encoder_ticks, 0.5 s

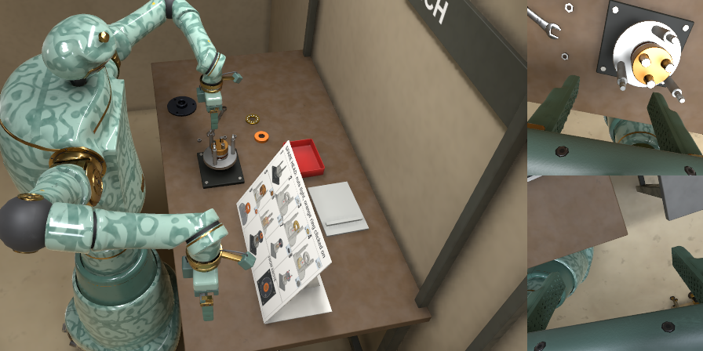R joints 12 129 -16 115 147 -82 34, 330 -465 319, 0 0 -100, 0 -100 0, 110. L joints 104 56 -104 128 120 -98 108, 364 223 196, -1 1 -100, 11 -99 -1, 71. Torso joints 393. Base. Camera 347 -1014 1290, 10 66 -74, 99 -10 5
2180,3516,1861,3357,3722,1120,2430,110,3227,2681,863,3504,3415,927,3276,71,393,0,0,2048

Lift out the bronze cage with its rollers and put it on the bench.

2181,3516,1861,3356,3723,1120,2430,110,3147,2559,856,3427,3323,991,3306,71,393,0,0,2048
